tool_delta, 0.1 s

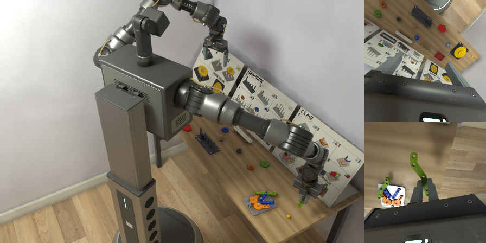R 518 1357 1064, 1 100 0, 74 -1 -68, 13. L 149 989 1675, 0 100 0, -78 0 62, 110. Base. Camera 1449, -1 64 77, 100 2 0

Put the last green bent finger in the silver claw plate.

R473447495501500506487 L500500500500500500500 B500500500
